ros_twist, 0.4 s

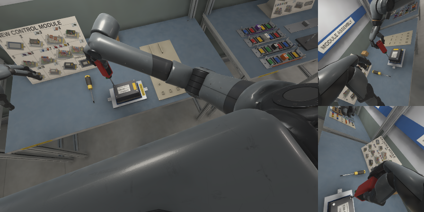R 603 80 1131, -1 -1 -100, 72 69 -2, 36, tips 16 20 123, 26 72 125, 6 72 124, -15 69 121. L 488 328 1222, 1 0 -100, -77 64 0, 96, tips 17 16 120, 29 -109 121, 6 -110 123, -18 -110 119. Base. Head -20 66. Camera 104 -20 1637, 38 -14 -91, -35 -94 0

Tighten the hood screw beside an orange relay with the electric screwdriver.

right_twist: {linear: {x: 0.000, y: 0.000, z: 0.000}, angular: {x: 0.00, y: 0.00, z: 0.00}}
right_gripper: {position: 0.021}
right_thumb: {thumb_x: 0.000, thumb_y: 0.000, thumb_z: 0.000}
right_index: {index_x: 0.000, index_y: 0.000, index_z: 0.000}
right_middle: {middle_x: 0.000, middle_y: 0.000, middle_z: 0.000}
right_ring: {ring_x: 0.000, ring_y: 0.000, ring_z: 0.000}
left_twist: {linear: {x: 0.000, y: 0.000, z: 0.000}, angular: {x: 0.00, y: 0.00, z: 0.00}}
left_gripper: {position: 0.096}
left_thumb: {thumb_x: 0.000, thumb_y: 0.000, thumb_z: 0.000}
left_index: {index_x: 0.000, index_y: 0.000, index_z: 0.000}
left_middle: {middle_x: 0.000, middle_y: 0.000, middle_z: 0.000}
left_ring: {ring_x: 0.000, ring_y: 0.000, ring_z: 0.000}
cmd_vel: {linear: {x: 0.000, y: 0.000}, angular: {z: 0.000}}
head: {pan: 0.00, tilt: 0.00}
